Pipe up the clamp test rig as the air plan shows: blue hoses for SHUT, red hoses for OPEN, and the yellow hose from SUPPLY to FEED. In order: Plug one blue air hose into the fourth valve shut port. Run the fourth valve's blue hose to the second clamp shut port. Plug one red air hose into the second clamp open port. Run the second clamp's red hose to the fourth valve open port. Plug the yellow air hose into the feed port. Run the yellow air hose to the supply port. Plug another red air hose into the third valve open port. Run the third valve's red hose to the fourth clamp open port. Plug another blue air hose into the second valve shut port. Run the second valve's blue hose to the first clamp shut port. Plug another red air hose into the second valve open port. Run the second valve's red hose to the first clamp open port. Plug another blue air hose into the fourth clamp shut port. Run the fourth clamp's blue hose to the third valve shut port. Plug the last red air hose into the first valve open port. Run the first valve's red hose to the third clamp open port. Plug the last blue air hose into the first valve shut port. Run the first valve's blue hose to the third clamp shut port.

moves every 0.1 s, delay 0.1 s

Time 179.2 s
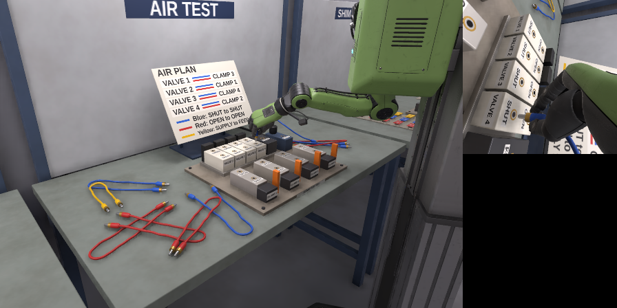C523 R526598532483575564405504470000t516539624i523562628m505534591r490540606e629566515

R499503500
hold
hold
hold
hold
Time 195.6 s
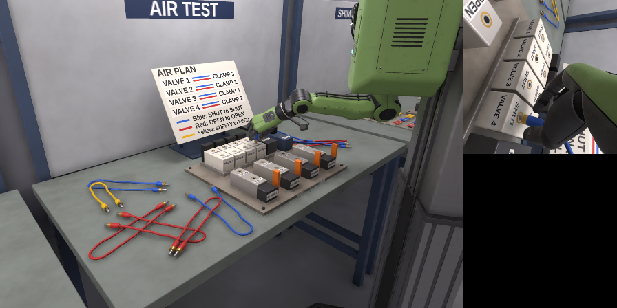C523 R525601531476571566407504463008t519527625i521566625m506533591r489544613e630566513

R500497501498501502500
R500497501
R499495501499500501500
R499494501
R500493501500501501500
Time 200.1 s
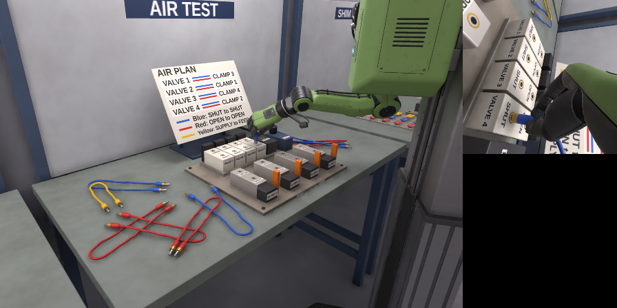C523 R524598532475572565407500464000t520536625i521557626m506533591r489544613e631564516

Rt506512496i500491497
hold
R500506502
R500507502t501503500i498497500
R500508502t502505499i497494499
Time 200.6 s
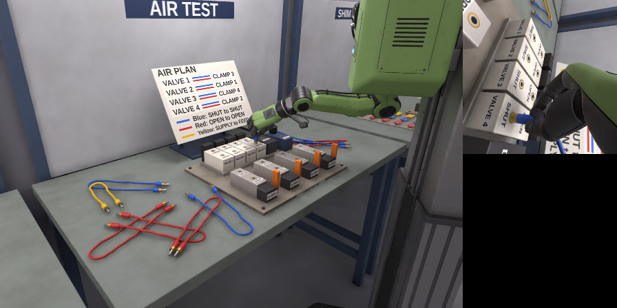C523 R524598532475572565407500464000t521536625i523556625m506533591r489544613e631564516

R500509502t502508499i497493499
R501509502t505512497i498491498
R501509503500500499500t507515495i499490497
Rt508518493i500491496
R500509504
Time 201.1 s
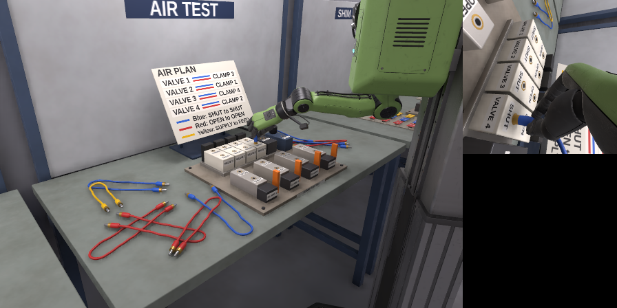C523 R525599531474572565407500463000t518535626i519555626m506534591r489544613e631565515

hold
hold
R499507504
R499505504
R499503503
R499502503
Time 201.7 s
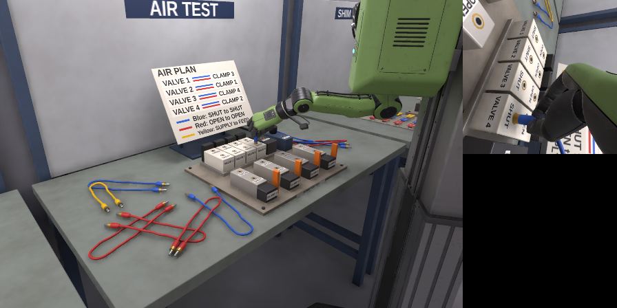C523 R525599531474572565407500463000t519536625i519557626m506533591r489544613e631565515

R499499503499501500500
R499497503
R499496502500501500500
R499496500t499502500i503496499
R499495499t496502500i502494498
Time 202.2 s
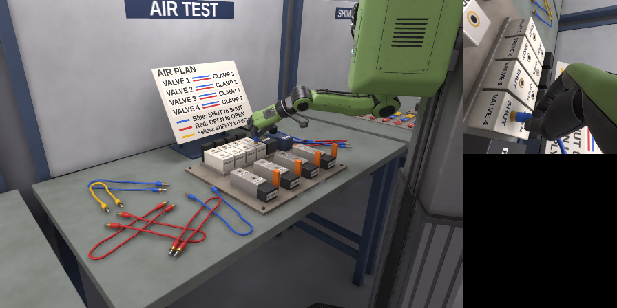C523 R525598532476572565407500464000t523538625i519557626m506533591r489544613e631564517

R499495499t493502500i502491497
R499496500500501500500t492504499i500490496
R500496500t495503499i499494498
R500496499t499502499i498498499
Rt501502499
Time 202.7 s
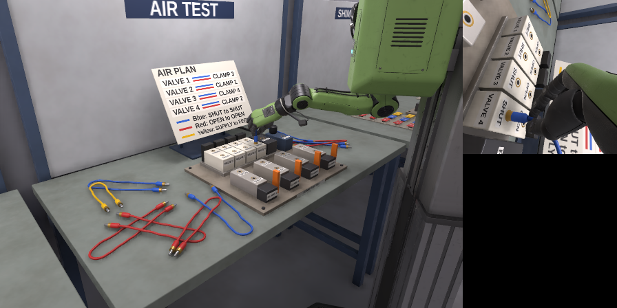C523 R524597533476572565406500465000t520537625i523555626m506533591r489544613e630564518

Ri499499499
hold
Ri500499500
hold
R501500498
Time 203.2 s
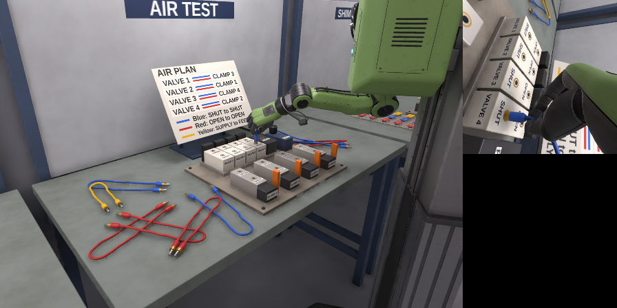C523 R524596533476572565406500465000t521536625i521555625m506533591r489544613e630564518

hold
hold
hold
hold
Rt500491499i499508500
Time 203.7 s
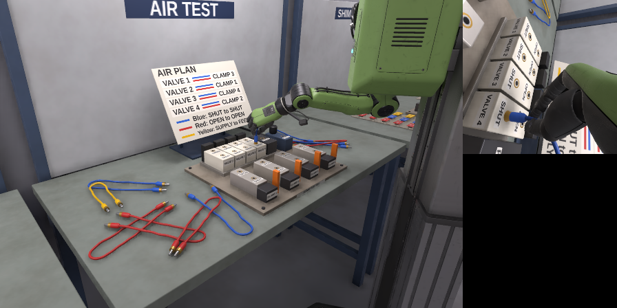C523 R524596532476572565406500465000t521536625i521555626m506533591r489544613e630564518

hold
Ri499508500
Ri500506500
hold
hold
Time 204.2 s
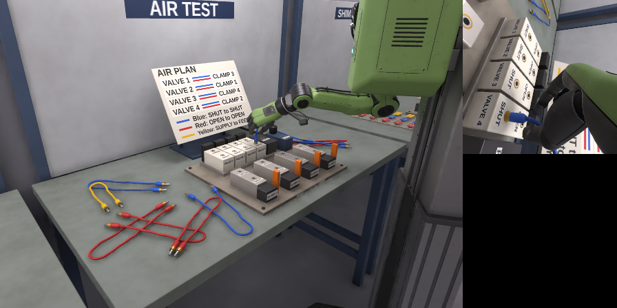C523 R524596532476572565406500465007t521527624i520564625m506533591r489544613e630564518

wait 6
R500500500
hold
hold
R500502500
R500503500
R500504499500499500500
R500505499
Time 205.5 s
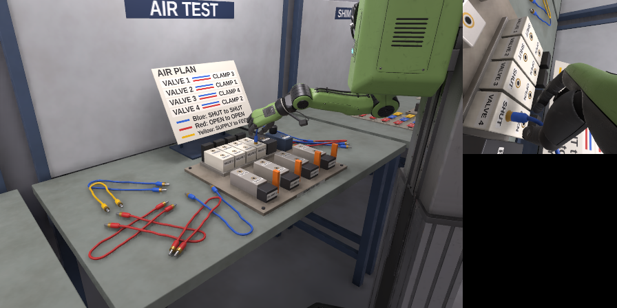C523 R525597532476572565406500465008t521527624i521566625m506533591r489544613e630564517

R500506499500499500500
R500506499500499500500
R500506499
R501505499500499500500
R501504499
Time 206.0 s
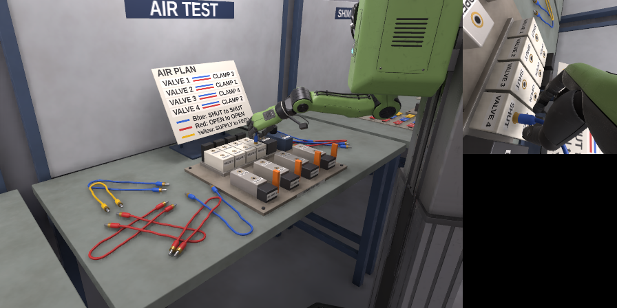C523 R524600532475572565407500464008t521527624i521566625m506533591r489544613e631565515

R500503499
hold
R500501500
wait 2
Rt500506501i500493500
Rt500510500i501492500
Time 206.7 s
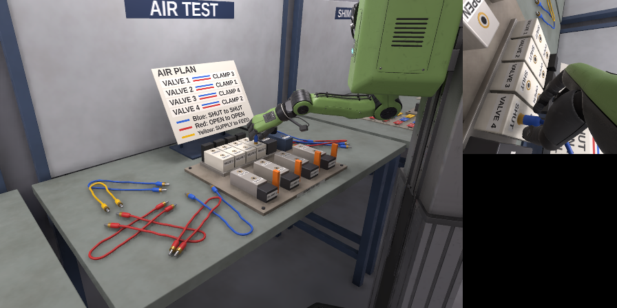C523 R525601531474572564407500463008t521527624i521566625m506533591r489544613e631565514

Rt500509500i501492500
Ri500493500
Rt500508499i499493499
Rt500511499i499492499
Rt500514497i499489497
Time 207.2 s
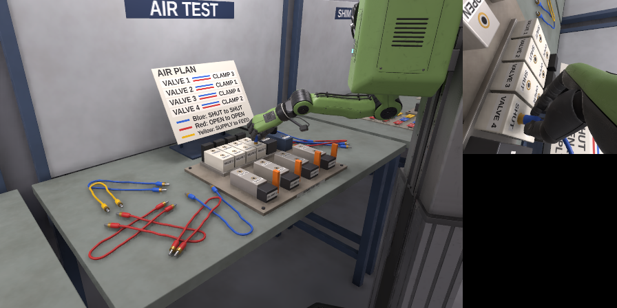C523 R525601531475572564407500463000t521533625i521558627m506533591r489544613e631565514

Rt500517496
Rt500518494
Rt501520492
hold
hold
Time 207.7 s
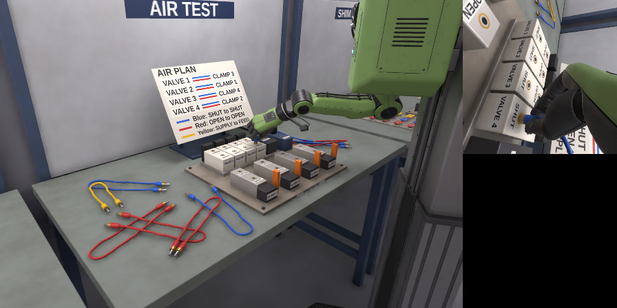C523 R525601531475572564407500463000t521536625i521559627m506533591r488545613e631565514

hold
R499499500
R499497500
R499496500
R499496500
R499496499
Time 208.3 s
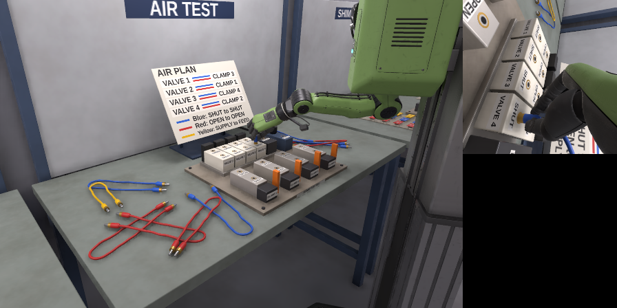C523 R525601532475572564407501463000t522537625i522560628m506533591r488545613e632565515

hold
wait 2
R498497499t502491500i500506501r499511506
Rt506483499i500508500r500514506
Rt509484498r501515507
Rt504481498i500507500r501516505
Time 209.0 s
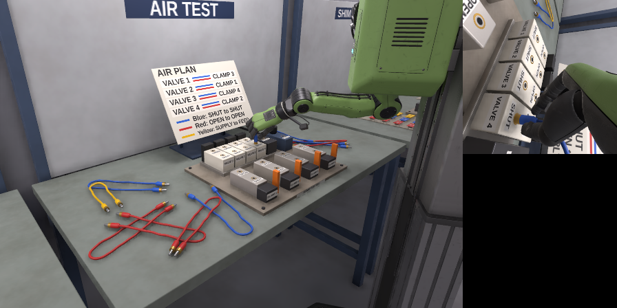C523 R525600531474572565407500463008t526527624i522565628m506533591r488556619e631565515

Rt497494500i500504499r500516504
Rt493500501i500504499r499517503
Rt494505502r499517502
Ri499501499r498517501
Rr498517499
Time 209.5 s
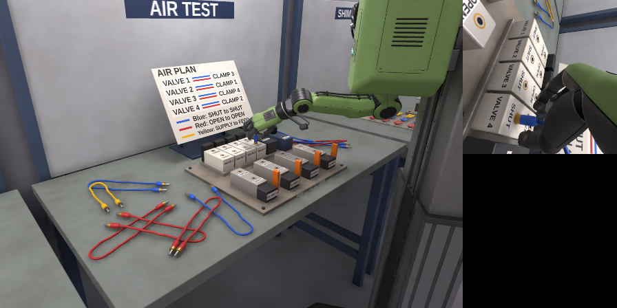C523 R525600531474572565407500463018t523520625i522572627m506533591r488582625e631565515

Rr499517498
Ri500500499r499517497
Rr499517496
R500499499t499501500r499517494
R502499496r499516493
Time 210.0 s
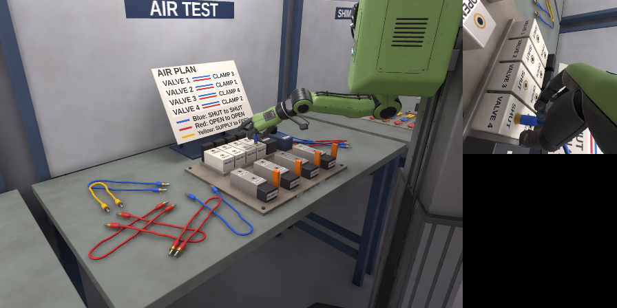C523 R525600531475572565407500463017t522521625i521571625m506533591r486609621e631565515

R503498493500499500500r499516492
R504495489500498500500r498515491
R505492487500497500500r498515490
R506488485500497501500r498514489
R506485484r499512490
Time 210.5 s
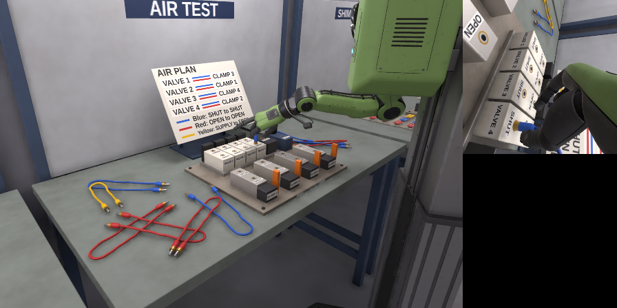C523 R527597526472572564408500460016t522522625i521571625m506533591r483634607e633565513

R507484486500499499500r499508492
R508486488500500497500
R508492493500502496500r500502498
R508497497500503495500
R507499500500503495500
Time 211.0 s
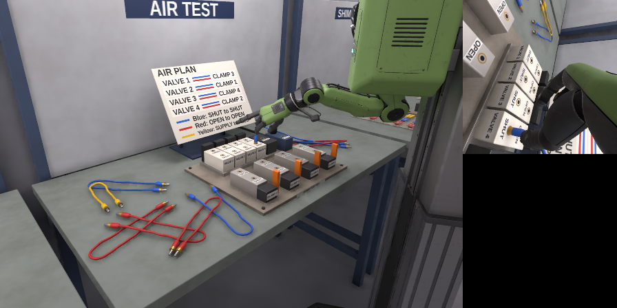C523 R531591520475573564408504460016t522522625i521571625m506533591r482645597e635566510

R506500501500503495500
R506501501500503496500
R505500501500503497500
R504500501500502497500
R503501501500502497500
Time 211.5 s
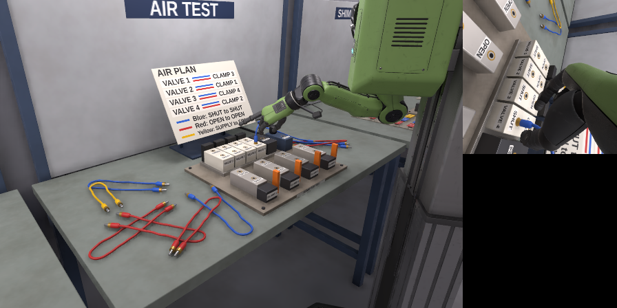C523 R534591521484575564407511465016t522522625i521571625m506533591r482645598e633567509

R502501501
hold
hold
hold
R500498500
R500492500e500492499
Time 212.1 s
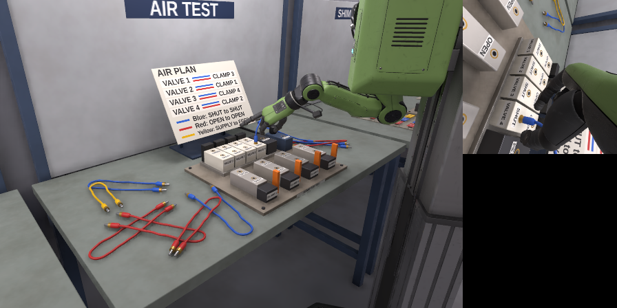C523 R535591521487575564407513466016t522522625i521571625m506533591r482645598e633567509

R500484500e500483499
R500478500e499479500
R500474500e498480501
R500475500e498479501
R500478500e499479500
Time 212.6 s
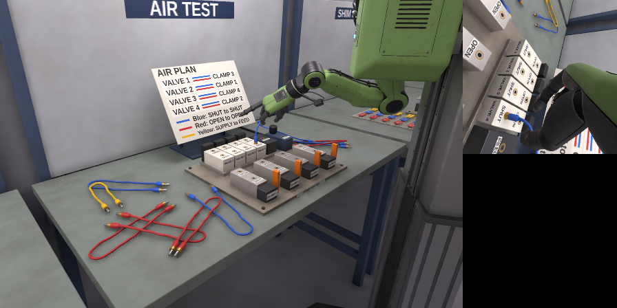C523 R535580521487575565407513466016t522522625i521571625m506533591r482645598e633559509

R500479500e500479500
R500479500e500479500
R500480500e500479500
R500482500e500479499
R500487500e501481498
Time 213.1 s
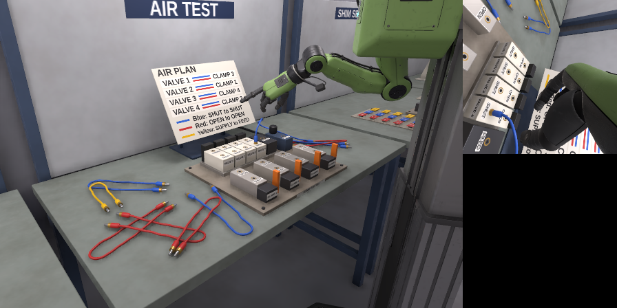C523 R535569521487575565407513466016t522522625i521571625m506533591r482645598e633547509

hold
hold
hold
hold
hold
R501500502
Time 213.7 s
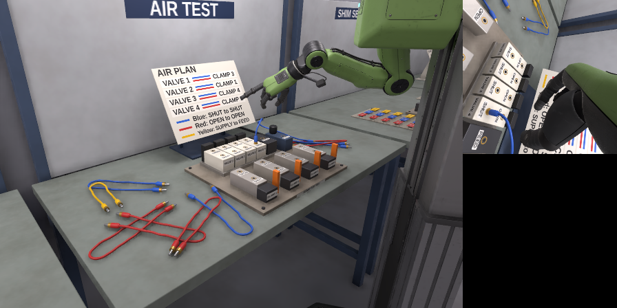C523 R535567521487575564407513466016t522522625i521571625m506533591r482645598e633542509

R502501504501499501500
R503502506501498501500
R504503507501498501500
R505503508501497501500
R505503508501496501500
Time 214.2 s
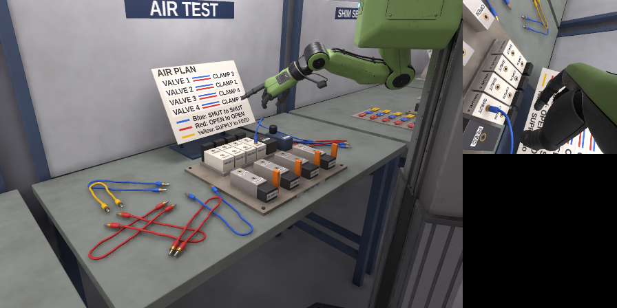C523 R536567524484574565407512464016t522522625i521571625m506533591r482645598e636538515

R505503508501494501500
R505503507500493501500
R505503506499492501500
R504504504498490500500
R504505502497489500500
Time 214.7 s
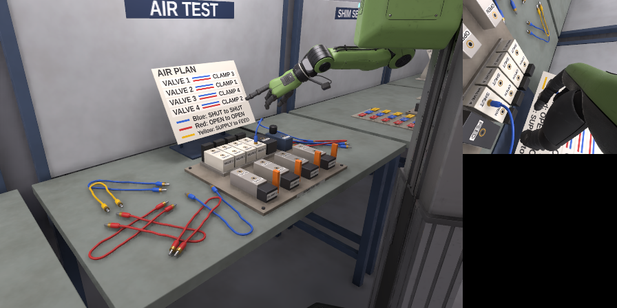C523 R539569528475573563412510454016t522522625i521571625m506533591r482645598e640522531

R504506501495490499500
R504506500493490498500
R503507500493490497500
R503508500492490497500
R503509501491491496500
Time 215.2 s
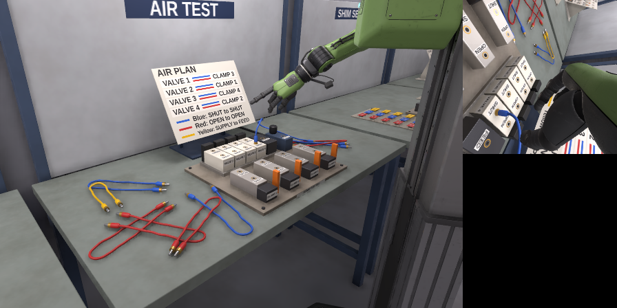C523 R540573528466580550423507436016t522522625i521571625m506533591r482645598e634500549

R504509502491492496500
R504508503491494495500
R504507504490495495500
R504506505490495495500
R504505506490496494500
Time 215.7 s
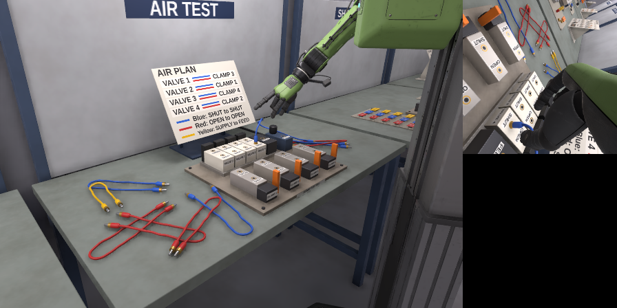C523 R542578528467589530433501426016t522522625i521571625m506533591r482645598e621485558

R505505506489497494500
R505504506489498494500
R506502507489499494500
R506500508489499494500
R506499508489500494500
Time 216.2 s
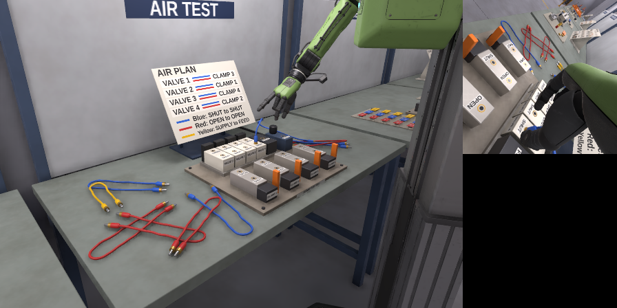C523 R546580531476597509437492423016t522522625i521571625m506533591r482645598e612477561

R507499508488501493500
R508498509488501493500
R508496510488502493500
R509494510488502494500
R511494510488503494500
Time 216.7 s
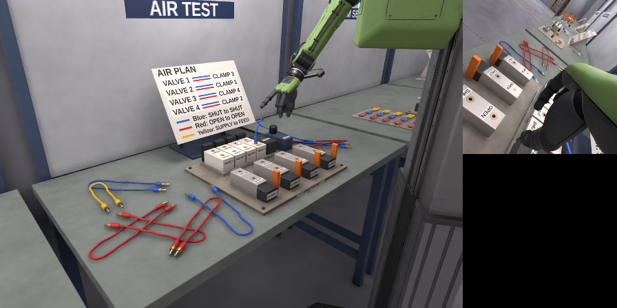C523 R550579535489599488434483427016t522522625i521571625m506533591r482645598e607475562

R511493510489504493500
R512492511489505493500
R512492511489505493500
R513492511489506493500
R513492512489506494500
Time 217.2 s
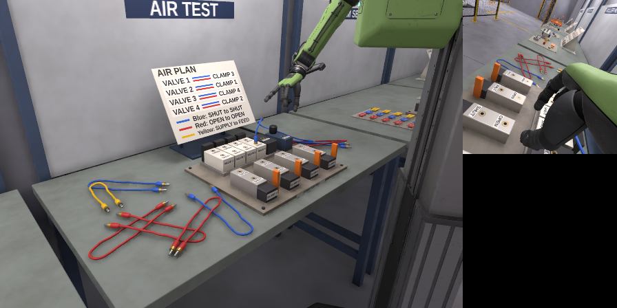C523 R557575540499594467426477437016t522522625i521571625m506533591r482645598e607475562

R514493512489507494500
R515493512489508494500
R516494512490508494500
R516495512490508494500
R516497511491509494500
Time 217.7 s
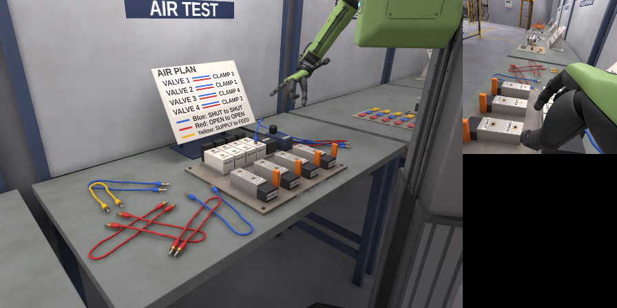C523 R565571547503586448415475453016t522522625i521571625m506533591r482645598e613478561

R516498511492510494500
R516499511492511494500
R516500511493512494500
R515502510494512495500
R514503510494512496500
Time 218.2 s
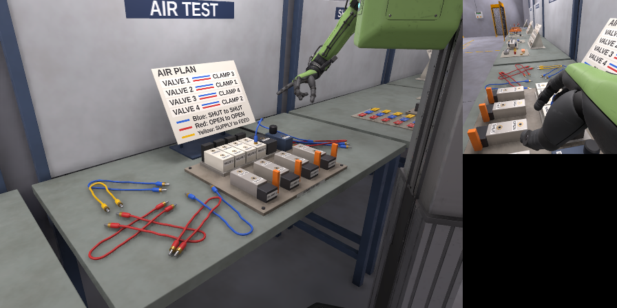C523 R573570553501576435406479475016t522522625i521571625m506533591r482645598e620483559

R513504511495512496500
R513505511495513495500
R512506511495513496500
R512507510496513496500
R512508510496513496500
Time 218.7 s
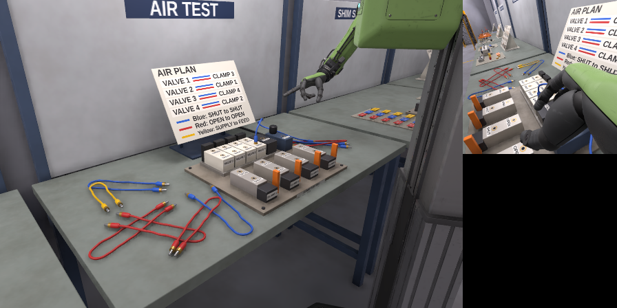C523 R580572559490569428401485500016t522522625i521571625m506533591r482645598e628489555

R512509511496513496500
R511509511496514496500
R510509512496514496500
R511510512497513496500
R512510511497513496500
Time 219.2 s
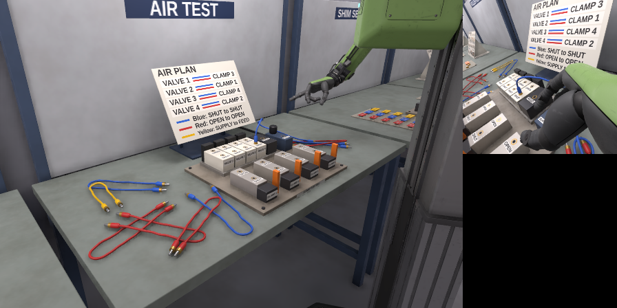C523 R586576565477564427404494526016t522522625i521571625m506533591r482645598e634496550

R511510511497513496500
R511510511497513497500
R510509511497512497500
R509509510497512497500
R508508509497511497500
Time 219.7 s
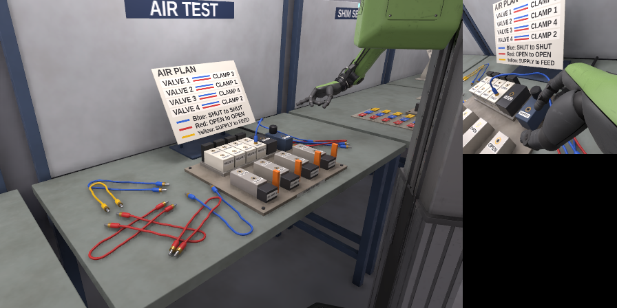C523 R592582571464561430412503548016t522522625i521571625m506533591r482645598e637502546

R508507508498509498500
R507507507498508498500
R506507506498508498500
R505506506498507498500
R505504505499506499500
